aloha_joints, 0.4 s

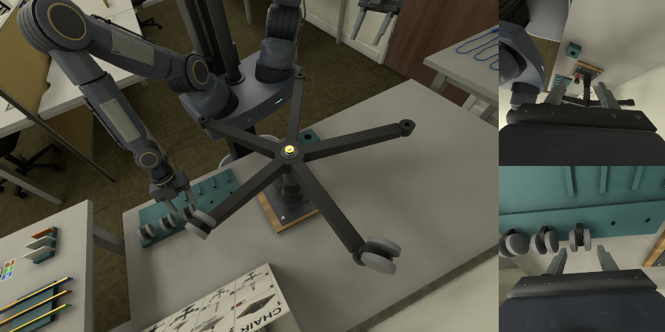R joints 55 25 0 127 36 0 -82, 289 -447 780, 27 -5 -96, 20 98 0, 58. L joints -45 1 -77 110 17 73 -118, 333 294 1025, 9 -56 -82, 99 17 -1, 62. Torso joints 495. Base. Camera 756 -364 1426, -56 22 -80, 57 80 -18
[-0.790, 0.018, -1.337, 1.926, 0.290, 1.278, -2.056, 0.56, 0.962, 0.433, 0.007, 2.216, 0.623, 0.005, -1.430, 0.53, 0.495, 0.000, 0.000, 0.000]

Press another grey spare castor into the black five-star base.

[-0.790, 0.019, -1.337, 1.927, 0.290, 1.278, -2.056, 0.56, 0.985, 0.449, 0.029, 2.210, 0.618, -0.007, -1.432, 0.53, 0.495, 0.000, 0.000, 0.000]
